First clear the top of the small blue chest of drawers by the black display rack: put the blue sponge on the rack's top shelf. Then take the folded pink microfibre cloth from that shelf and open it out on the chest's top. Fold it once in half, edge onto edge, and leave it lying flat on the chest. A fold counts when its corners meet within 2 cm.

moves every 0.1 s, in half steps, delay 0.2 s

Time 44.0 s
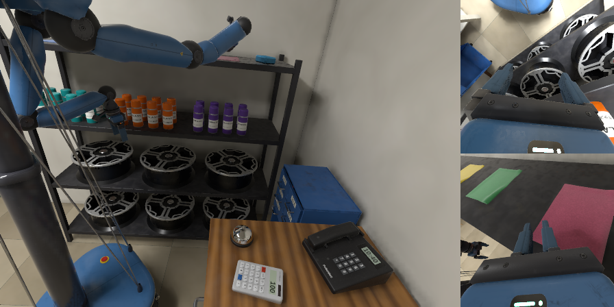C528 R481519566448550570580500559022e462520469 L365632515510599510428500569094e304590454

hold
hold
R502510504
R504520508
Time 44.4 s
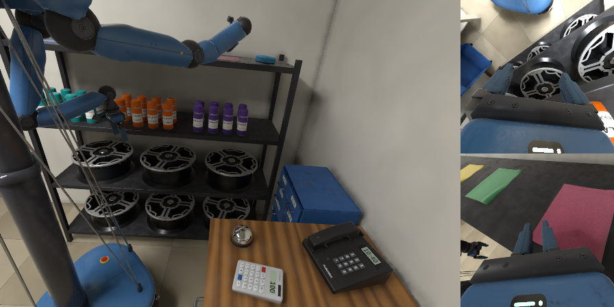C528 R481519566448550570580500559022e462519469 L365632515510599510428500569094e304590454

R502524507
R502520504
R500512503
hold
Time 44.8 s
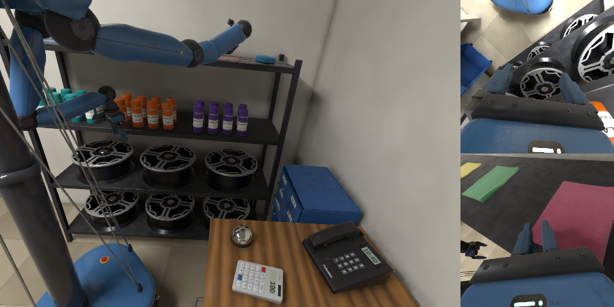C528 R481523567448550570580500559022e462519469 L365632515510599510428500569094e304590454

hold
hold
hold
R500500500
R500502500
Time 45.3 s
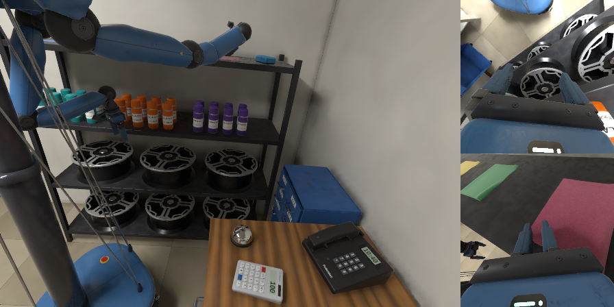C528 R482524568449550570581500559022e462519469 L365632515510599510428500569094e304590454

hold
hold
R501500498
R500502500
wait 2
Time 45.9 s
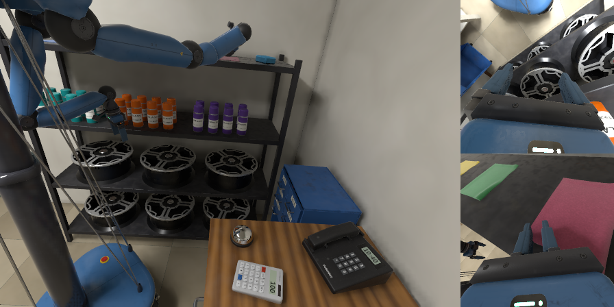C528 R482525568448550570580500559022e462519469 L365632515510599510428500569094e304590454

R498502499500500500478
hold
hold
hold
